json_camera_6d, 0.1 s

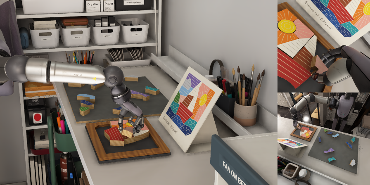R -36 122 1528, -26 91 34, 96 19 22, 30, tips 13 17 104, 20 61 105, 6 60 105, -9 36 47. Base. Camera 675, 0 -95 -32
{"arm": {"position": [-0.036, 0.122, 1.528], "rotation": [-0.136, -0.378, 0.916, 0.957, 0.189, 0.220], "gripper": 0.030, "thumb": [0.013, 0.017, 0.104], "index": [0.020, 0.061, 0.105], "middle": [0.006, 0.060, 0.105], "ring": [-0.009, 0.036, 0.047]}, "base": [0.000, 0.000, 0.000]}

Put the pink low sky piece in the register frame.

{"arm": {"position": [-0.033, 0.131, 1.514], "rotation": [-0.146, -0.370, 0.917, 0.956, 0.187, 0.227], "gripper": 0.016, "thumb": [0.014, 0.028, 0.102], "index": [0.020, 0.055, 0.104], "middle": [0.006, 0.054, 0.104], "ring": [-0.009, 0.036, 0.047]}, "base": [0.000, 0.000, 0.000]}
